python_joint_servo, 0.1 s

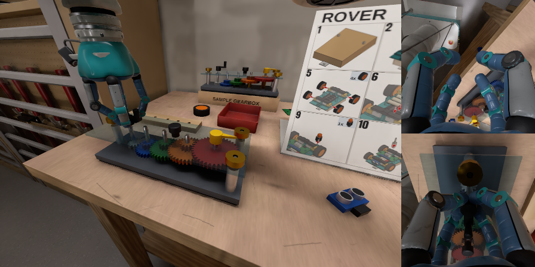R joints 91 1 -68 61 82 -93 147, 432 108 82, -1 -1 -100, 33 -94 0, 11, tips 0 -9 122, 10 0 121, 0 15 122, -14 0 122. L joints 86 78 -63 142 -73 89 136, 288 242 178, 0 0 -100, 60 80 0, 31, tips 0 22 123, 22 0 123, 0 -22 123, -22 0 123. Torso joints 405. Base. Head -6 31. Camera 166 -10 201, 85 -9 -51, -10 -99 0
right.servo_j([1.582, 0.013, -1.189, 1.064, 1.436, -1.617, 2.567])
right.gripper.move(0.011)
right.move_thumb(0.000, -0.009, 0.122)
right.move_index(0.010, 0.000, 0.121)
right.move_middle(0.000, 0.015, 0.122)
right.move_ring(-0.014, 0.000, 0.122)
left.servo_j([1.499, 1.358, -1.099, 2.475, -1.266, 1.547, 2.382])
left.gripper.move(0.031)
left.move_thumb(0.000, 0.022, 0.123)
left.move_index(0.022, 0.000, 0.123)
left.move_middle(0.000, -0.022, 0.123)
left.move_ring(-0.022, 0.000, 0.123)
torso.move(0.405)
base.move(0.000, 0.000, 0.000)
head.move(-0.105, 0.540)

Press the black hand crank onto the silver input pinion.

right.servo_j([1.571, 0.007, -1.197, 1.056, 1.431, -1.608, 2.563])
right.gripper.move(0.000)
right.move_thumb(-0.002, 0.007, 0.112)
right.move_index(-0.008, 0.008, 0.110)
right.move_middle(-0.004, -0.020, 0.093)
right.move_ring(0.019, 0.009, 0.096)
left.servo_j([1.499, 1.359, -1.099, 2.473, -1.266, 1.548, 2.379])
left.move_index(0.022, 0.000, 0.122)
left.move_middle(0.000, -0.023, 0.123)
